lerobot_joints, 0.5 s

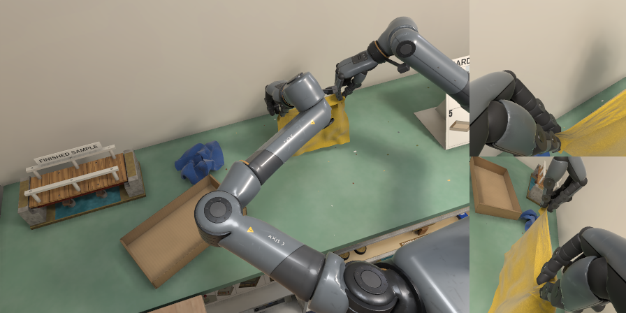R joints 61 50 -28 95 91 -81 -16, 621 -109 266, 3 8 -100, 40 91 8, 0, tips 15 48 122, 25 60 125, 6 45 63, -14 43 56. L joints 81 59 -65 111 55 -78 72, 644 85 270, 13 0 -99, -99 0 -13, 0, tips 16 -38 125, 24 -52 125, 6 -51 126, -13 -48 121. Torso joints 650. Camera -50 464 1027, 60 -19 -77, -38 -92 -7
{"right_j1.pos": 61.0, "right_j2.pos": 50.2, "right_j3.pos": -28.4, "right_j4.pos": 95.4, "right_j5.pos": 91.0, "right_j6.pos": -81.3, "right_j7.pos": -16.4, "right_grip.pos": 0, "right_thumb_x.pos": 15.0, "right_thumb_y.pos": 48.4, "right_thumb_z.pos": 121.7, "right_index_x.pos": 24.7, "right_index_y.pos": 59.8, "right_index_z.pos": 124.6, "right_middle_x.pos": 5.6, "right_middle_y.pos": 45.4, "right_middle_z.pos": 63.3, "right_ring_x.pos": -13.5, "right_ring_y.pos": 42.6, "right_ring_z.pos": 56.2, "left_j1.pos": 81.2, "left_j2.pos": 58.9, "left_j3.pos": -65.0, "left_j4.pos": 110.6, "left_j5.pos": 54.9, "left_j6.pos": -78.2, "left_j7.pos": 71.8, "left_grip.pos": 0, "left_thumb_x.pos": 15.6, "left_thumb_y.pos": -37.8, "left_thumb_z.pos": 125.1, "left_index_x.pos": 23.9, "left_index_y.pos": -51.7, "left_index_z.pos": 125.3, "left_middle_x.pos": 5.6, "left_middle_y.pos": -51.0, "left_middle_z.pos": 125.9, "left_ring_x.pos": -12.6, "left_ring_y.pos": -47.9, "left_ring_z.pos": 121.2, "t1.pos": 650.5}

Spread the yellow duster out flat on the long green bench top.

{"right_j1.pos": 58.6, "right_j2.pos": 48.6, "right_j3.pos": -29.8, "right_j4.pos": 96.0, "right_j5.pos": 91.5, "right_j6.pos": -81.5, "right_j7.pos": -22.0, "right_grip.pos": 0, "right_thumb_x.pos": 18.4, "right_thumb_y.pos": 59.1, "right_thumb_z.pos": 117.9, "right_index_x.pos": 23.1, "right_index_y.pos": 45.8, "right_index_z.pos": 119.3, "right_middle_x.pos": 5.6, "right_middle_y.pos": 45.4, "right_middle_z.pos": 63.1, "right_ring_x.pos": -13.4, "right_ring_y.pos": 42.6, "right_ring_z.pos": 56.1, "left_j1.pos": 77.6, "left_j2.pos": 59.9, "left_j3.pos": -65.7, "left_j4.pos": 112.6, "left_j5.pos": 53.8, "left_j6.pos": -77.3, "left_j7.pos": 72.6, "left_grip.pos": 0, "left_thumb_x.pos": 18.9, "left_thumb_y.pos": -60.0, "left_thumb_z.pos": 117.0, "left_index_x.pos": 22.8, "left_index_y.pos": -40.8, "left_index_z.pos": 120.9, "left_middle_x.pos": 5.6, "left_middle_y.pos": -43.2, "left_middle_z.pos": 121.8, "left_ring_x.pos": -13.1, "left_ring_y.pos": -48.3, "left_ring_z.pos": 121.1, "t1.pos": 650.4}
